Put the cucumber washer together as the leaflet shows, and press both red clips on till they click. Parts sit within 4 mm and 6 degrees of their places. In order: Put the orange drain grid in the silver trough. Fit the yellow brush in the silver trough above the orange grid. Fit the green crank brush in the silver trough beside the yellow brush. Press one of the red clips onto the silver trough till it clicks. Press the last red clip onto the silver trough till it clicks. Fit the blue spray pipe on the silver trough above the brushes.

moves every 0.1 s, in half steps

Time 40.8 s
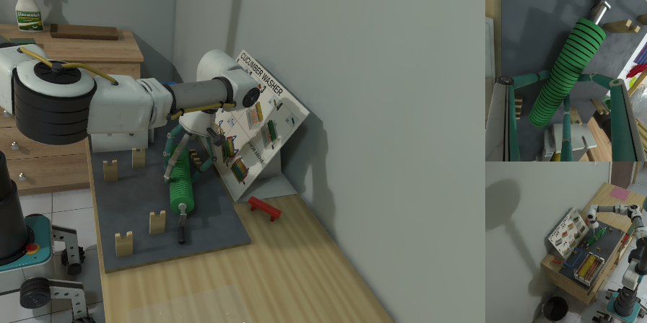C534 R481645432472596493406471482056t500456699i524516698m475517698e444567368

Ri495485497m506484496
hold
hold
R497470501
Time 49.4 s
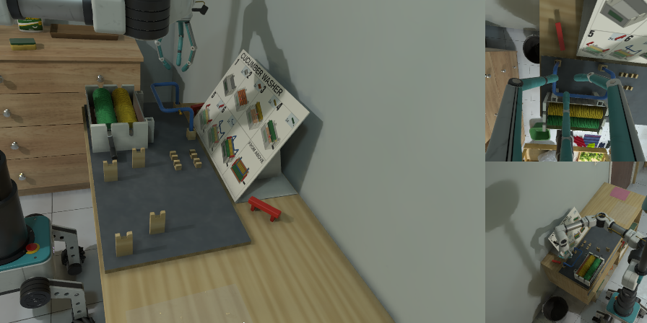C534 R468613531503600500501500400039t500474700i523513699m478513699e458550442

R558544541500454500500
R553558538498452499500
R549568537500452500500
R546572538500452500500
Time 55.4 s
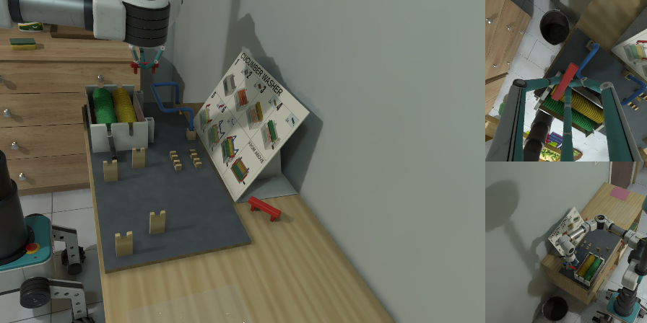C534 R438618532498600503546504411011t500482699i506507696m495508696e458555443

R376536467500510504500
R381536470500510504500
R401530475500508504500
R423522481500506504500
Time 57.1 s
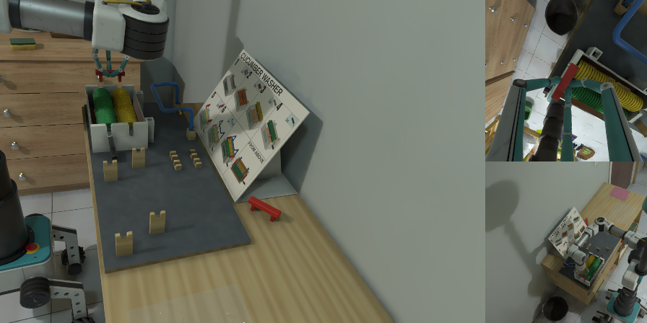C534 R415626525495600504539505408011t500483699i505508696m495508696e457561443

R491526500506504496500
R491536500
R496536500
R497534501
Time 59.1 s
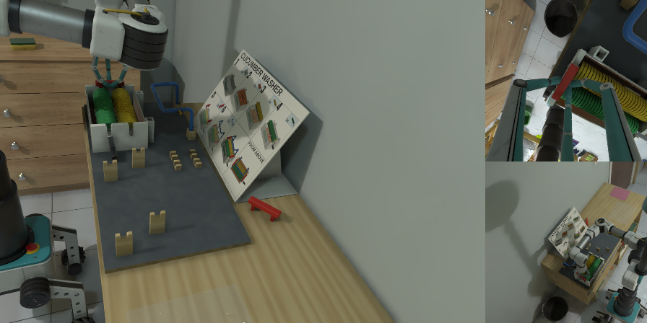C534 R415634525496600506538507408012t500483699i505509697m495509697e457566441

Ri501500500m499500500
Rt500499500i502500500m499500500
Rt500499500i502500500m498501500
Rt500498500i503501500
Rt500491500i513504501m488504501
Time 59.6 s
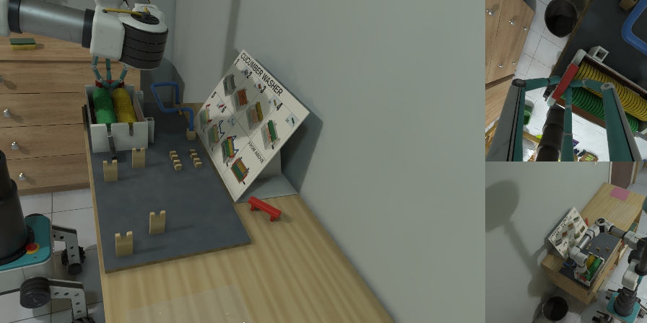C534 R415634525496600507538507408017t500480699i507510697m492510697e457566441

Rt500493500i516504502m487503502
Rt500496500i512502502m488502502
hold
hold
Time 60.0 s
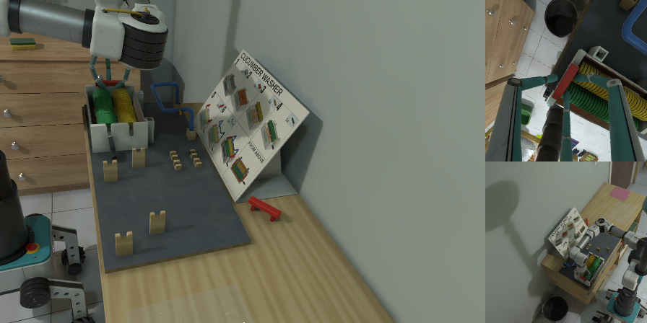C534 R415634525496600507538507408039t500473699i522513699m478513699e457566441

Rm499500500
Rm499500500
hold
R497484501
R498462499
R499430497500502500500
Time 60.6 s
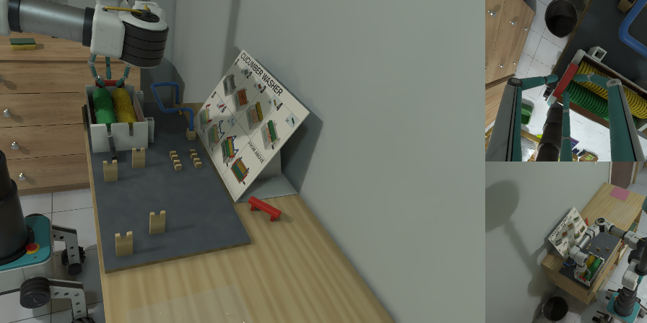C534 R415632525496600507538507408039t500473699i522513699m478513699e457565441

R500402496498506499500
R499380497498510499500
R498368499498514499500
R504366495497516501500
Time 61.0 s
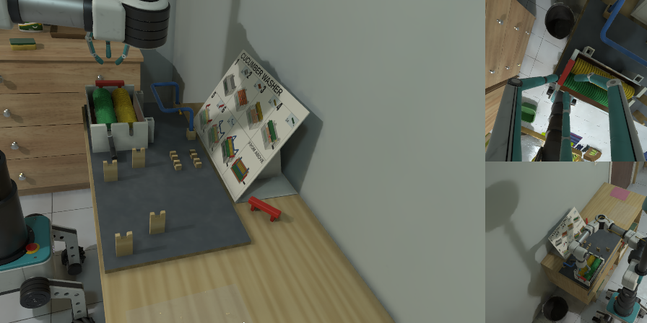C534 R415611525497600506532507406039t500473699i522513699m478513699e458555442

R515368487497516501500
R536382471497518501500e504414464
R556402452497518501500e507420435
R578430433497518501500e509448407
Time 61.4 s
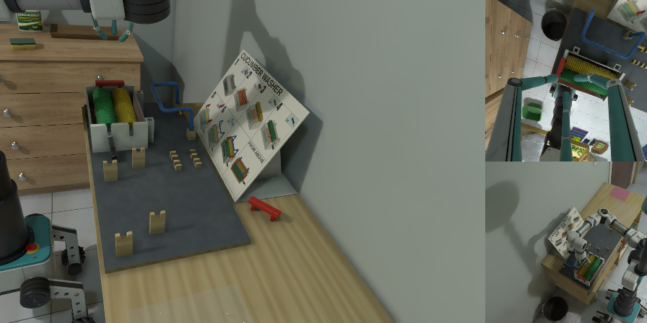C534 R422592519497600505522506403039t500473699i522513699m478513699e459541438

R593458421497518501500e509480398
R601480415498516499500e507502393
R600492412498514499500
R600498412498514499500
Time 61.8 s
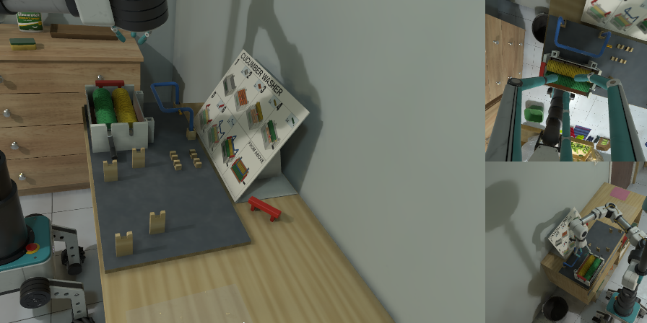C534 R440588504497600505513505401039t500473699i522513699m478513699e460539420

R600498412496514498500
R600500412496514498500
R600500412496514498500
R600500412498516499500
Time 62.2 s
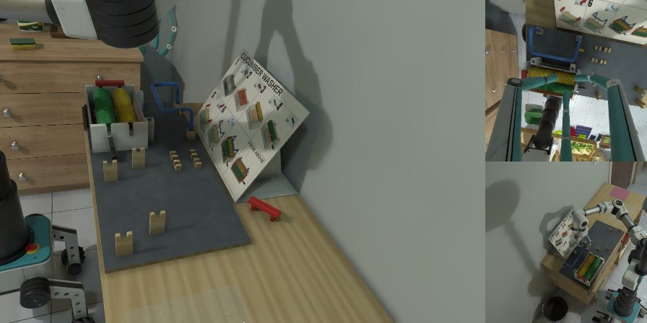C534 R458588489498600504504504400039t500473699i522513699m478513699e459541403

R601502413498516499500
R601502413498514499500
R601500413498514499500
R600496412498514499500
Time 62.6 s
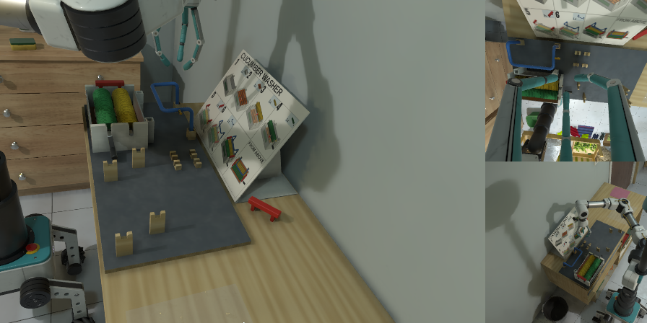C534 R476589474498600504496504400039t500473699i522513699m478513699e456543391

R600496412496516498500
R600498411496514498500
R602500411496514498500
R602498411498514499500
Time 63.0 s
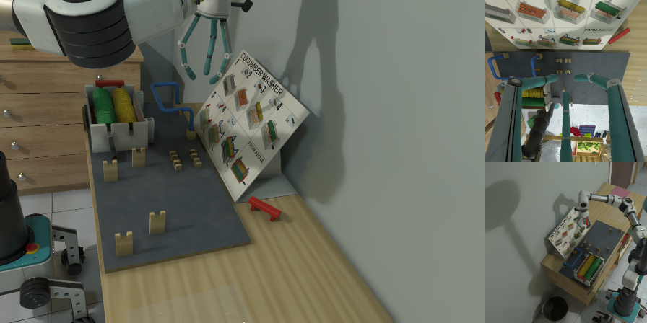C534 R494589459498600502487502401039t500473699i522513699m478513699e453543384

R601496413498514499500
R599494414499514497500
R595494412497514496500
R593494412497516496500
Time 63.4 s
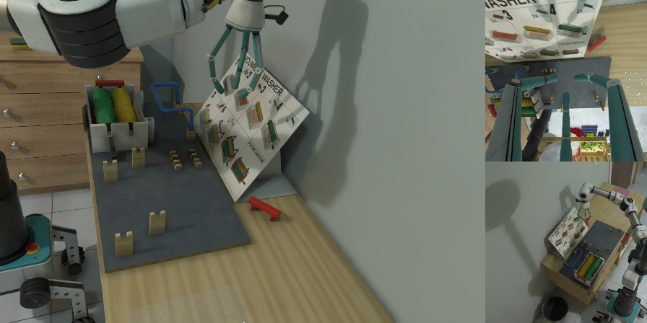C534 R512588444498600502479502402039t500473699i522513699m478513699e452542382

R593494412496516498500
R593500416496516498500
R592514418497516496500e509470528
R585538425497516496500
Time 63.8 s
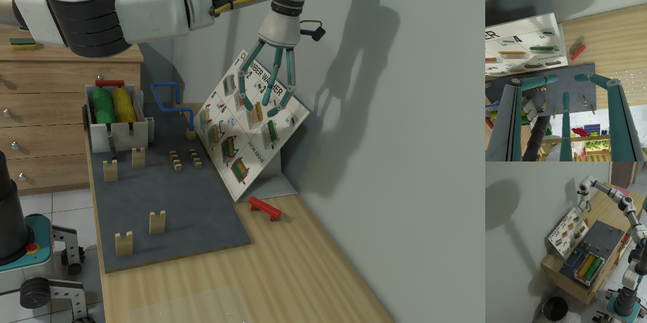C534 R528590429498600501469500405039t500473699i522513699m478513699e453540385

R572564433497518496500
R553592450497518496500
R533616469497518496500
R516628485497516496500
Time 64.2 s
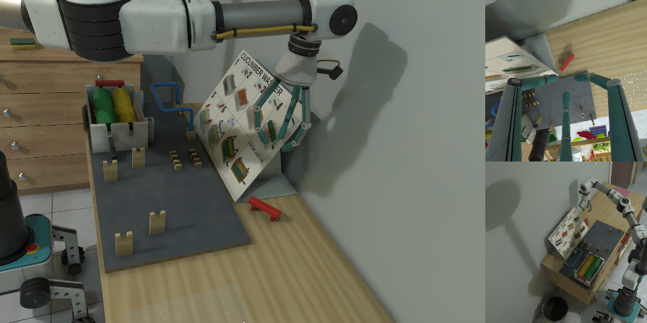C534 R538606421498600500460499409039t500473699i522513699m478513699e455542388

R505632494499516497500
R502632501499514497500
R503630504499514497500
R500616504499512497500
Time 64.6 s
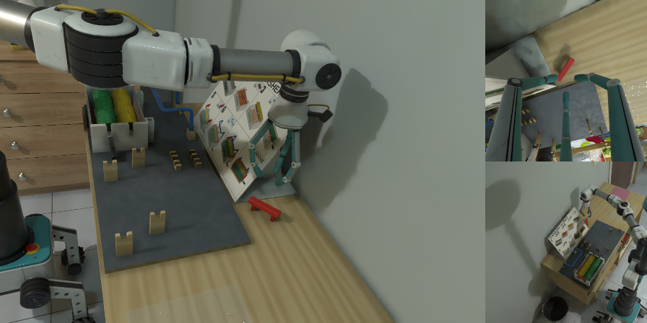C534 R539629420499600499452499412039t500473699i522513699m478513699e455553388

R498592504499510497500
R496560503
R497530501500504500500
hold
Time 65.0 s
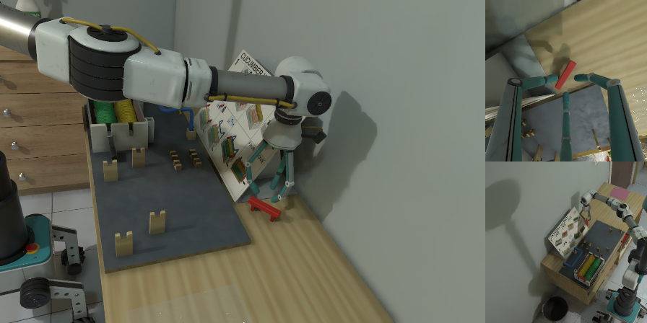C534 R539640420499600499448499414039t500473699i522513699m478513699e455559389

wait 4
R495496502
R495494502
hold
hold
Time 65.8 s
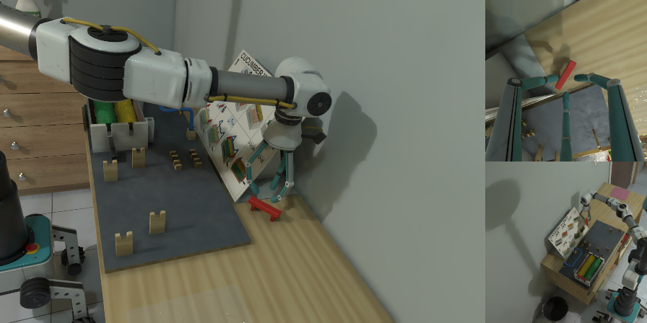C534 R539640420499600499448499414039t500473699i522513699m478513699e455559389

R496496500
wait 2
R494516499
R494534499499502497500
R493546497
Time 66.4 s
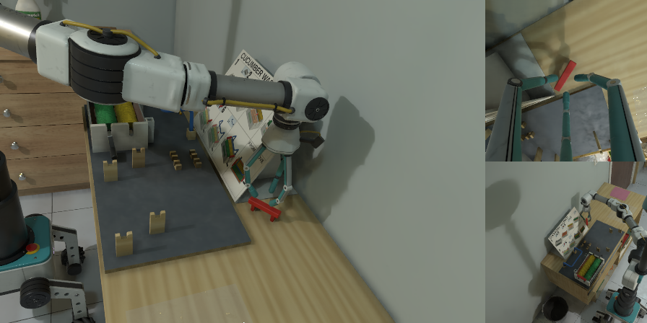C534 R539644420500600499448499415039t500473699i522513699m478513699e455560389

R495546497
R495542497
R496534498
R496520498
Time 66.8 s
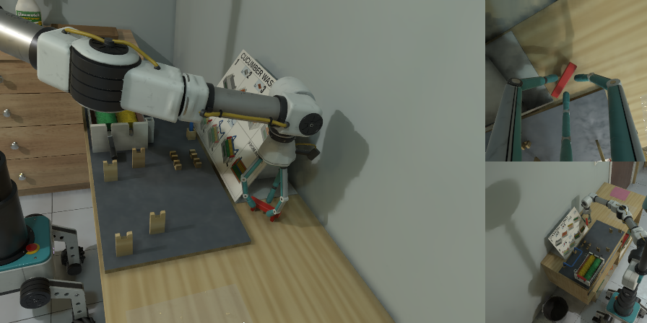C534 R539651419500600499448499415039t500473699i522513699m478513699e455563389

R496508498
hold
Rt500503500i498498500m502499500
Rt500508500i493496500m507496500
Rt500512500i490494500m510494500
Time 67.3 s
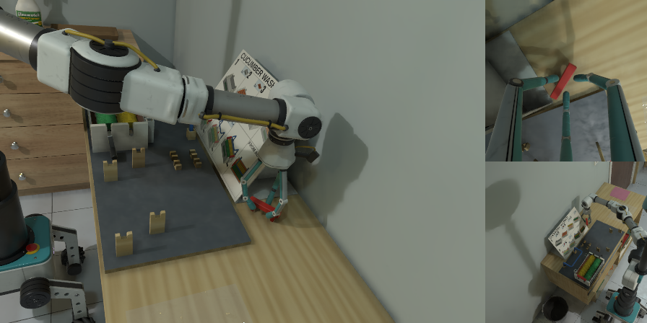C534 R539652419500600499448499415033t500477699i520512699m480512699e455564389

Rt500512500i490494500m510494500
Rt500501500i499499500m501499500
Rt500506497i493495497m507495497
Rt500512494i486491493m514491493
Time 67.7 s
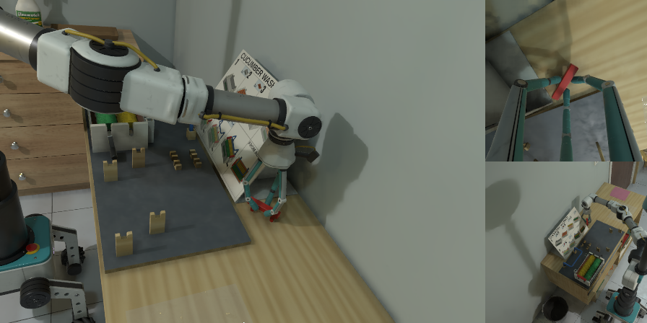C534 R539652419500600499448499415022t500481700i514509700m486509700e455564389

Rt500516493i482488491m518488491
Ri487489494m513489494
Rt500518494i492488496m508488496
Rt500517495m507488497
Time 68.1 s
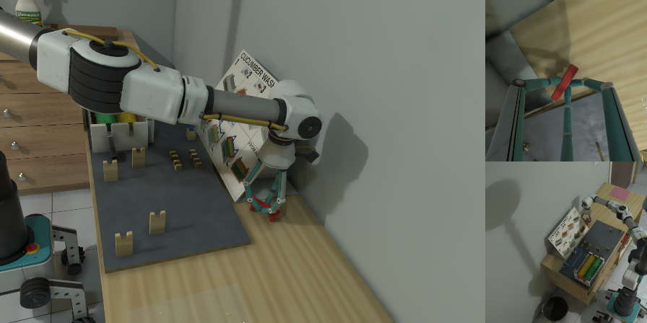C534 R539652419500600499448499415012t500483698i506508696m494508696e455564389

Ri493487496m507487496
hold
Ri494486496m506486496
hold
hold
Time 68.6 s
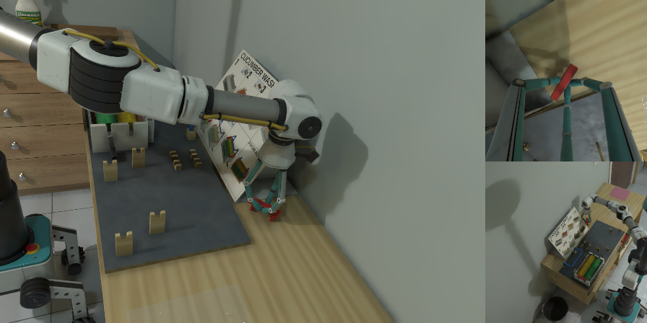C534 R539652419500600499448499415012t500481699i506507697m493507697e455564389

R495472502i495486496m505487496
R495446502500498500500
R497410501502492501500t500519494i496486496m504486496
R493390501502484501500
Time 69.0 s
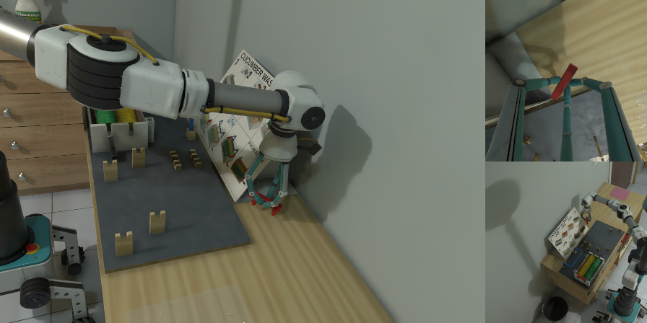C534 R539645419500600499449499414012t500481699i507506697m493506697e454561388

R480380510502474501500i497486497m503486497
R458386518502468501500
R426416533502468501500
R402450546502470501500i498485497m502486497
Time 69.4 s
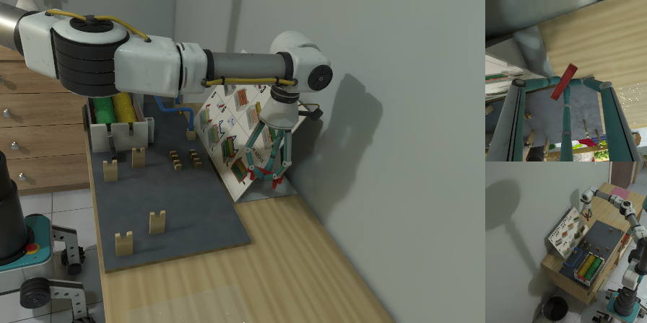C534 R533626422500600500464500407012t500481699i507506697m493506697e452553381

R386480554501470503500
R381494558503472504500
R378500559503472504500
R376500560503472504500i487491494m512491494
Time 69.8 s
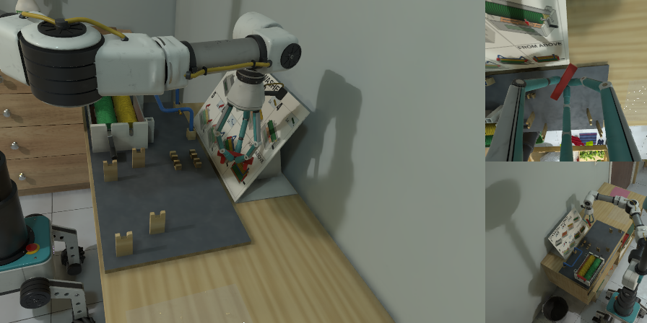C534 R514624431500600501480501402012t500481699i507506697m493506697e447553371

R375496562504472502500
R377492563504472502500
R377496563504472502500t500517495i489488494m511488494
R378500561503472504500
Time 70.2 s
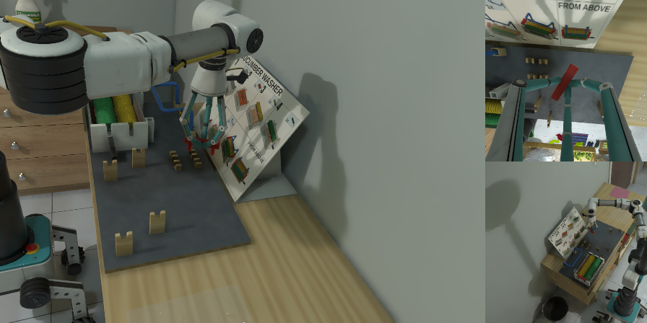C534 R496624440500600502495502400011t500482699i505508697m494508697e444554366

R378500561503474504500
R378498561504474502500
R378494561504472502500i490487494m510488494
R378494561504472502500
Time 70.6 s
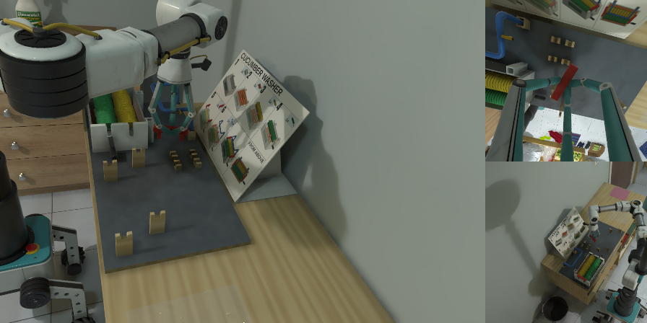C534 R473624452499600504513504401011t500482699i505507697m494507697e444555365

R378496559504472502500e509500513
R377498559502472501500t500518494i489490494m511490494
R380500556502474501500
R388500553502476501500
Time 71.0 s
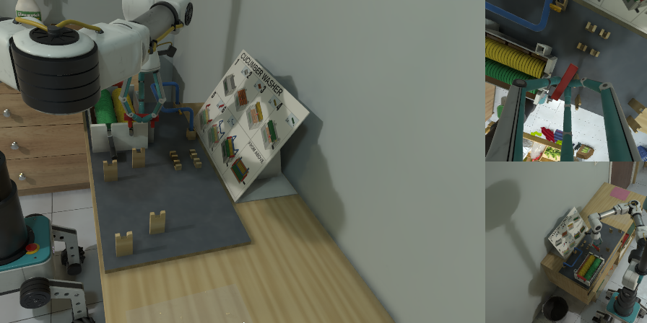C534 R452624462498600505529505404011t500482699i505508697m495508697e447555370

R409500543504480502500
R431498533502484501500
R458498518502490501500
hold
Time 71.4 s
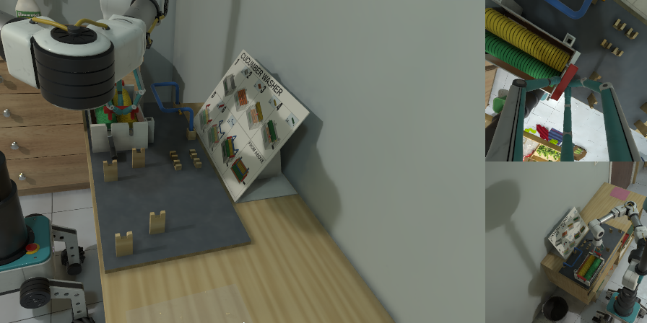C534 R440624468498600506538506408011t500482699i505508697m495508697e450556376

R492498503
hold
hold
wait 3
R499500502
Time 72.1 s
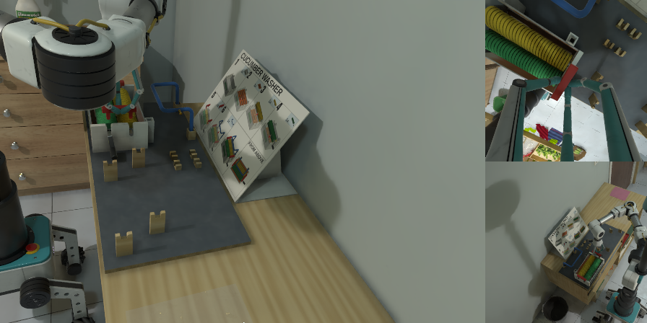C534 R438624468497600506539507408011t500482699i505508697m495508697e450557376

hold
hold
hold
R496514500
R496530500498500499500i490488494m510489494
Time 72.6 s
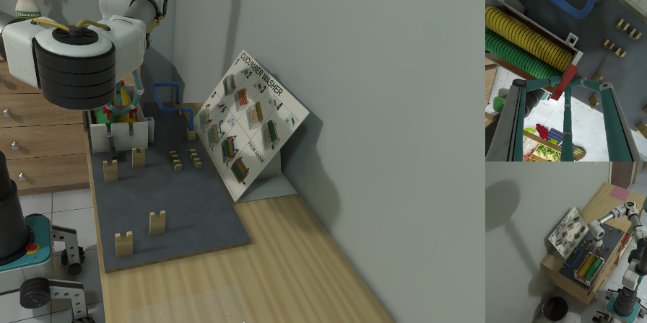C534 R439625468497600506539507408011t500482699i505508697m495508697e450557376

R496542500
R496542503
R495536502
R496530500
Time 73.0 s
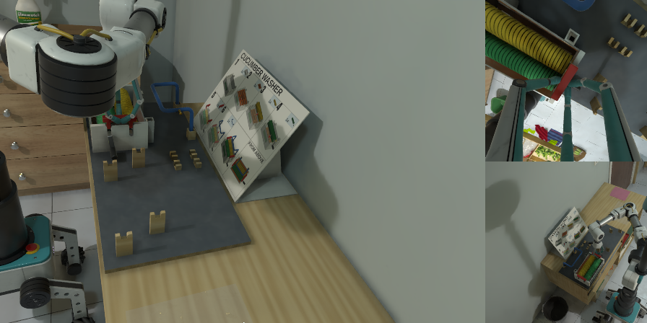C534 R438632468497600505539506408011t500482699i505507697m495507696e450560376

R497524501
R497520501
hold
hold
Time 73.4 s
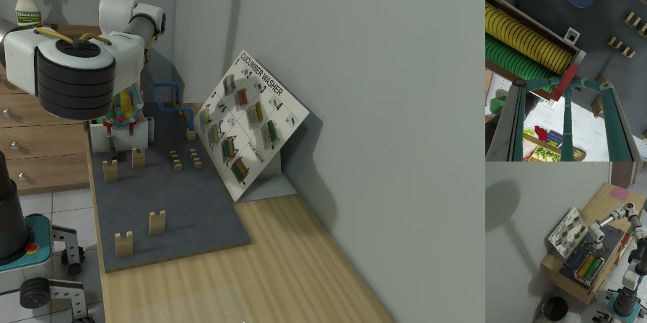C534 R439635468498600506539506408011t500483698i505508696m495508695e449561376

R496508500
R495504502
R496498500
R496496500i490489495m510489496
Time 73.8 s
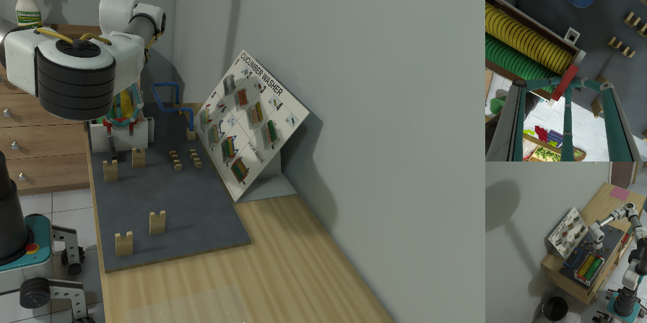C534 R438634468498600506539506408011t500483698i505508696m495508696e449561376

R496496500
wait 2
Rt500514496i492490496m507490496
Rt500505498i502496499m497496499
Rt500495500i514503502m486503502
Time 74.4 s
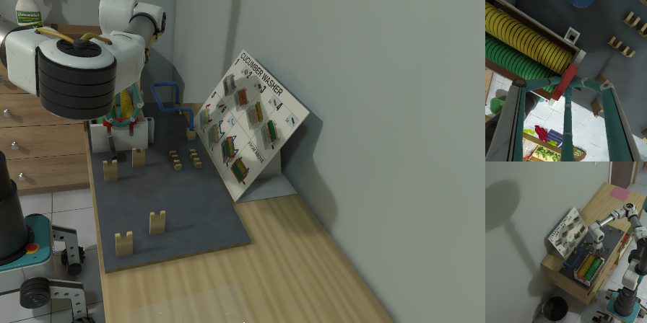C534 R438634468497600506539506408013t500482698i506509696m495508696e449561376

Rt500491501i517505503m482505503
Rt500491501i518505503m481505503
Rt500495501m491503502
Ri502501500m498501500
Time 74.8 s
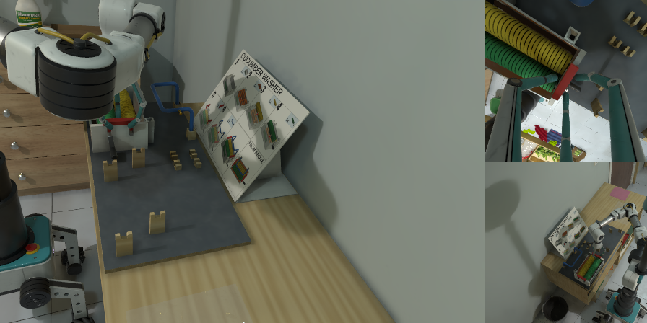C534 R438634468497600506539506408043t500473699i525514699m475513700e449561376

Rt500501500i499500500
Rm502500500
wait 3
R498486499
R500464496e495478487
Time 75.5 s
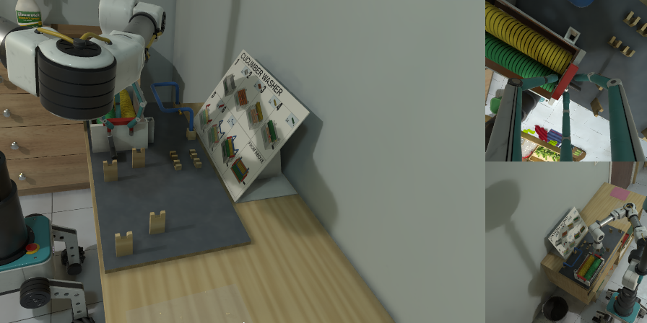C534 R438633468497600506539506408040t500474699i523513699m477513700e449561376

R507458477503500499500
R516474448508502502500
R520510430510502503500t500505500i496498500m505497500
R519548433509502504500t500511500i491495500m510494500
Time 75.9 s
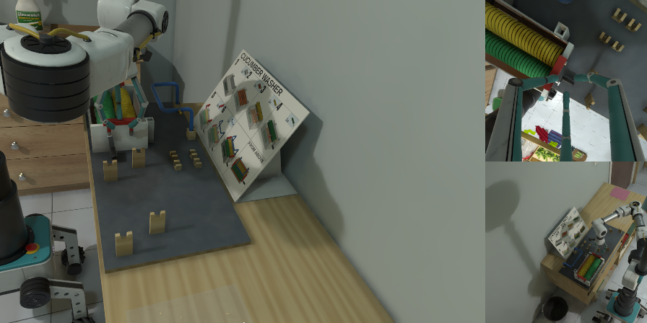C534 R441630461497600509538510408038t500475699i523513699m478513700e444558366

R510578456505500503500t500512500i490494500m510494500
R505594480t500506500i490494500m505497500
R499592497t500504499i494497498m506496498
R493578501t500502500i499500500m502499500
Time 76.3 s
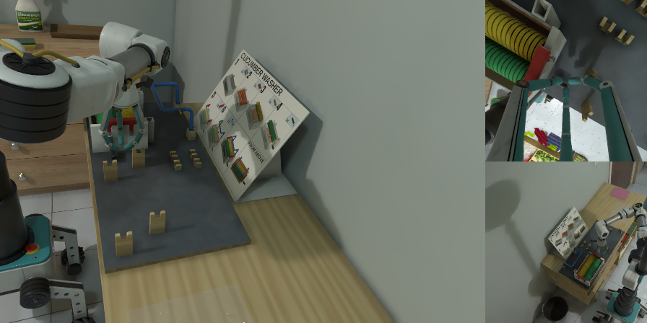C534 R442646456495599511538512408012t500487699i510506698m489506699e439562360

R487554500i498499499m503498499
R479530497t500506498i491495497m508495497
R477516498t500511496i482489493m517490493
R480508499t500512495i481490493m518490493
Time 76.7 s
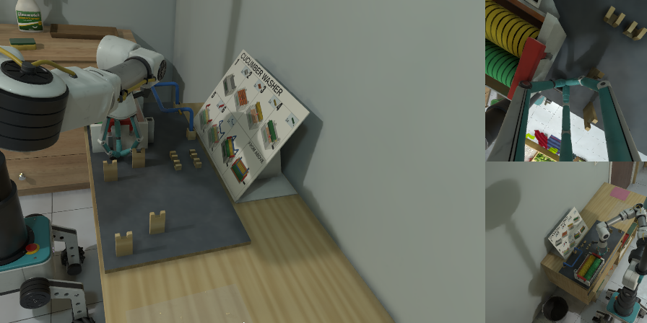C534 R441651455495599513538514409000t500494697i506501697m496503697e437564359

R484506501496500498500t500494502i504505503m494503503
Rt500493503i505507504
Rt500492503i506508503
Rt500493502i504509502
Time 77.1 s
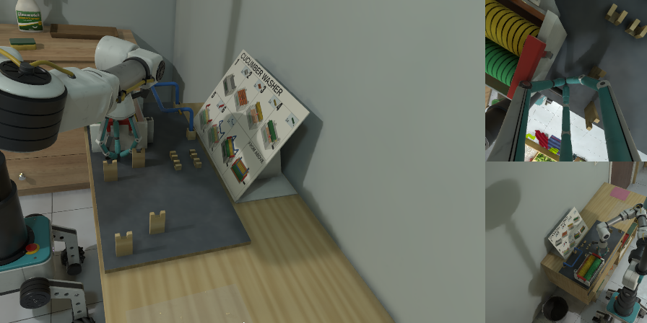C534 R440651455495599514538515408007t500490699i510501699m491505699e437565358

hold
Rt500494501i502510501
hold
R495502502i501511501
R498500504
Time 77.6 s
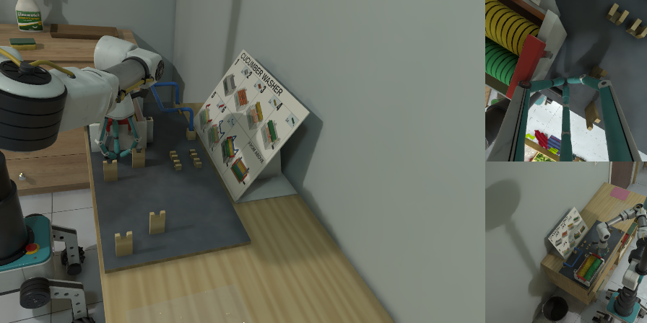C534 R440651455495599514538515409010t500489700i511503699m490505699e437565358

R503498504t500495501i500511501
R505496504i500512501
R508492502t500501499
R510490498t500504499
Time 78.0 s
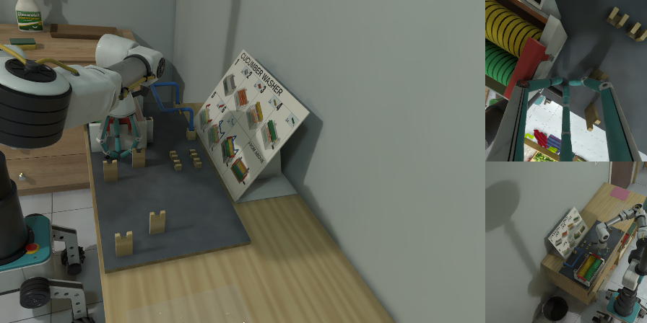C534 R441651456496599512539513409012t500485700i509509700m490505699e438565360

R512484499i503506501
R514478502i503505501
R512478503t500501500i502503501
Ri501502501
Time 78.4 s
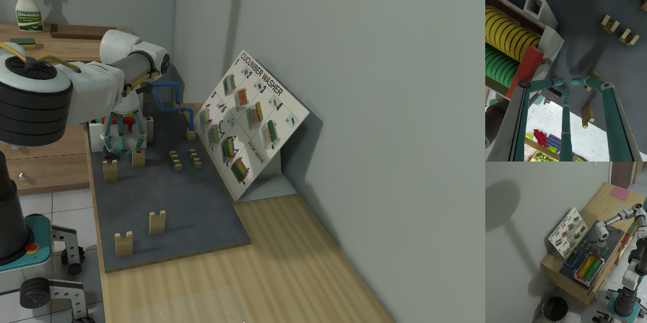C534 R443648456496599512538513408014t500488700i512512701m490505699e438564360

Ri499499500
Ri498495499
R497496501i498494499
hold
